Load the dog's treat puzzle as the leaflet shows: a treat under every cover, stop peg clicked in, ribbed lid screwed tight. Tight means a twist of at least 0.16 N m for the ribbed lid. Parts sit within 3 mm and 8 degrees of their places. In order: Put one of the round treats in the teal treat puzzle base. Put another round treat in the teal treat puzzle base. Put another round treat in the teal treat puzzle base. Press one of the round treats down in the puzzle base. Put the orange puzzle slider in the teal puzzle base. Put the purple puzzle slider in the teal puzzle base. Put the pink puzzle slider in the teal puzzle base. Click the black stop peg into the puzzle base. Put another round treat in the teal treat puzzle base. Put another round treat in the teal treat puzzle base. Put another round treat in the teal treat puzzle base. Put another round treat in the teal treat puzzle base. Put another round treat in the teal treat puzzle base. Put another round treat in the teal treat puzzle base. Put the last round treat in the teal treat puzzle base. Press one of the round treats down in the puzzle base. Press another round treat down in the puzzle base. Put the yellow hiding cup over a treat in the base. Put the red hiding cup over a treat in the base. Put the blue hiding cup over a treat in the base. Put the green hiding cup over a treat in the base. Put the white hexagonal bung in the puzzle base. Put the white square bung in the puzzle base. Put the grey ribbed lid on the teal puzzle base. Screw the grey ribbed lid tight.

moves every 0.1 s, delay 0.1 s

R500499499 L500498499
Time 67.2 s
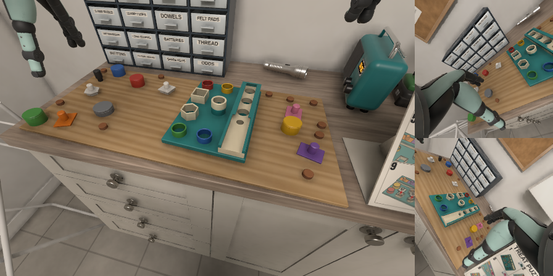C545 R539508291500600500499500600081t513490603i518589604m503589605e606496259 L450524316500600500500500400080t513510603i518411604m503410605e389512265 E500532

B502502502
B506508506
B511517512
L496501501 B516525517
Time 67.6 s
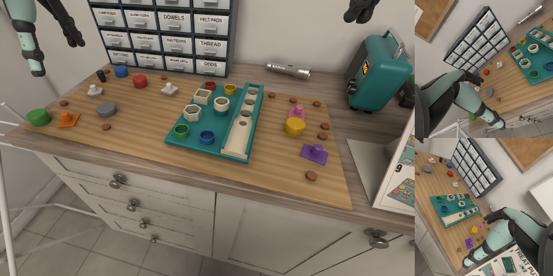C545 R538509291499600500499500600081t513490603i518589604m503589605e604496260 L450523317499600500500500400080t513510603i518411604m503410605e387512266 E499532

B520532523
B525539528
B529544532
B531549535
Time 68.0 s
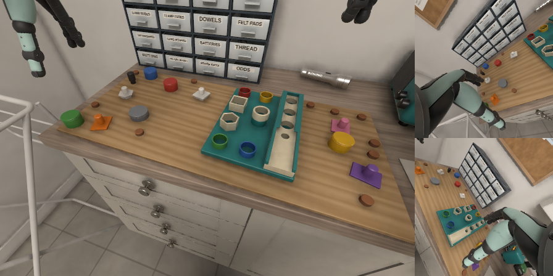C545 R538509291500600500499500600081t513490603i518589604m503589605e608496257 L450524317500600500501500400080t513510603i518411604m503410605e392512265 E500532

B533553538
B535555539
B535557540
R499498498 B535556540
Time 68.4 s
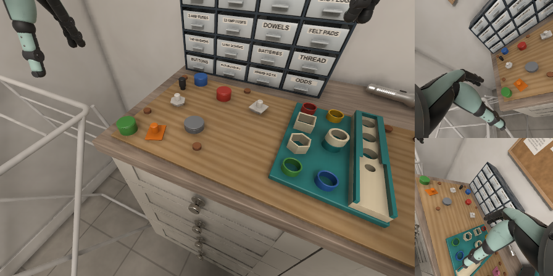C545 R538509291500600499499501600081t513490603i518589604m503589605e606496259 L450524316500600500501500400080t513510603i518411604m503410605e389512264 E500532

B534554539
B532552537
B530548534
B527542530
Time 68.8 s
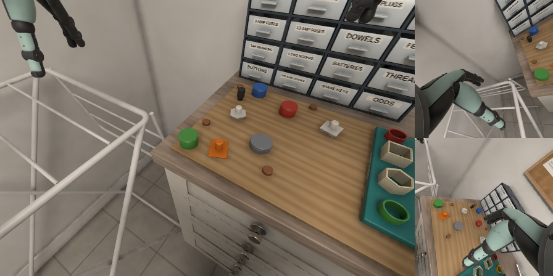C545 R539508290500600500499500600081t513490603i518589604m503589605e607496258 L450524316500600500500500400080t513510603i518411604m503410605e390512264 E500532

B523536525
B519529521
B514521516
B509513510
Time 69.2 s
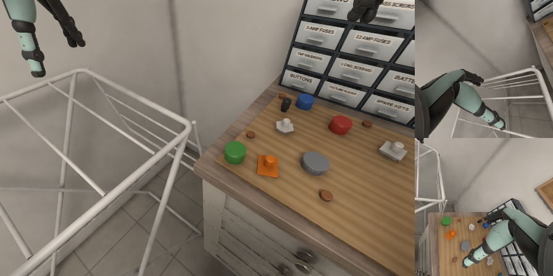C545 R539508290500600499499501600081t513490603i518589604m503589605e608496258 L451524316500600500500500400080t513510603i518411604m503410605e391512264 E500532

hold
hold
hold
hold
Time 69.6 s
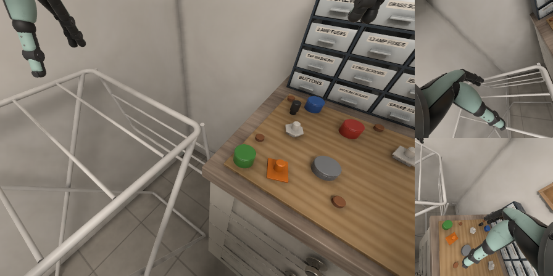C545 R539508290500600500499500600081t513490603i518589604m503589605e606496259 L450524316500600500500500400080t513510603i518411604m503410605e389512265 E500532

hold
hold
hold
hold
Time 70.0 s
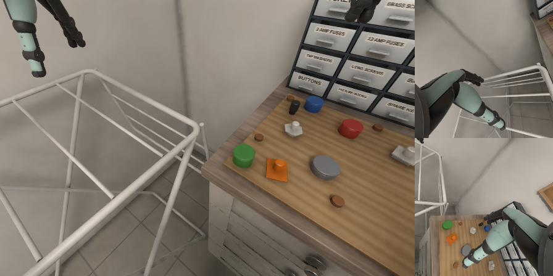C545 R539508291500600499499501600081t513490603i518589604m503589605e606496259 L450524317500600500500500400080t513510603i518411604m503410605e390512264 E500532

hold
R501496498 L501496498
R500490497e500490494 L500490497e501489495
R500483496501500500500e501480489 L500482497501500500500e501477490
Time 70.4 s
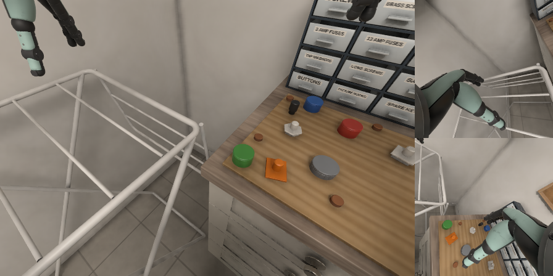C545 R539508291500600499499501600081t513490603i518589604m503589605e606496259 L450523316500600500500500400080t513510603i518411604m503410605e389512265 E500532

R500476495e501474488 L500475496e501472490
R500472496e499473489 L500471495e503471492
R501474498e499475491 L500474498e503474494
R501478501e500477493 L500478501e503476495
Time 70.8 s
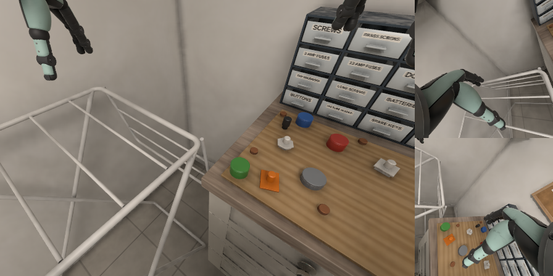C541 R539509297500600501499499600081t513490603i518589604m503589605e606496260 L450524323500600501500501400080t513510603i518411604m503410605e390511267 E500532

R500479502e499477493 L501479501e502476495
R500479501e499477494 L500479500e503477495
R500479499e499478494 L500479499e502477495
R500479499e499478495 L501479499e503478496
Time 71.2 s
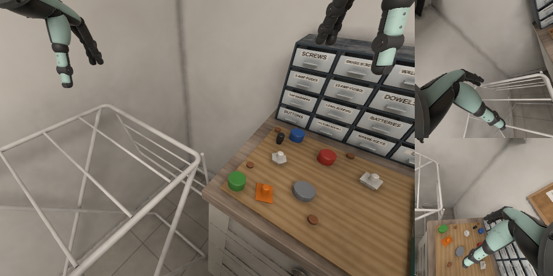C539 R539512303500600500499500600081t513490603i518589604m503589605e606497262 L450527329500600501500501400080t513510603i518411604m503410605e391511270 E500532

R500480499e499479495 L500480500e503479497
R500483501500500500500e500480496 L500483501e502480497
R501488502e501483497 L500489501e501483497
R501495501e501491499 L500495501500500500500e500490499
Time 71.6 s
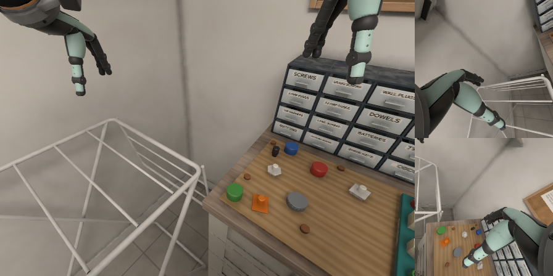C536 R539515309500600500499500600081t513490603i518589604m503589605e606498265 L450530335500600501500501400080t513510603i518411604m503410605e392513273 E500532

R500499500 L500500500
hold
L500497499500500500500
R500498498500500500500
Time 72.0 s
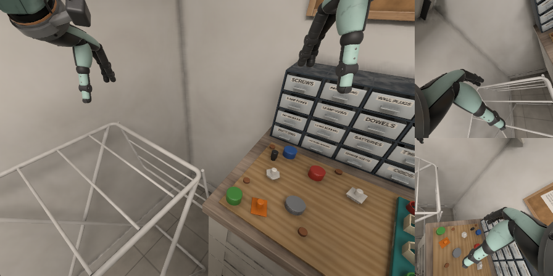C536 R539516310500600500499500600081t513490603i518589604m503589605e606499266 L450532336500600500500500400080t513510603i518411604m503410605e392513273 E500532

E499500
E485503
L501498498 E457509
E423516
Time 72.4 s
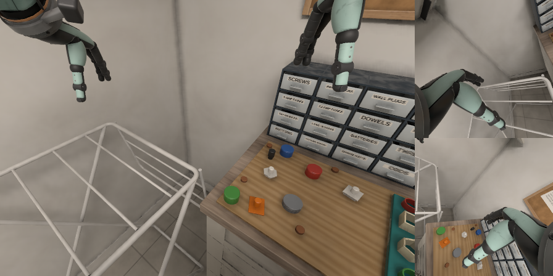C537 R533516312500600500493500600081t513490603i518589604m503589605e603499272 L443531332500600500507500400080t513510603i518411604m503410605e389513267 E496532

R501498499 E393523
E374526
E370527
E383524
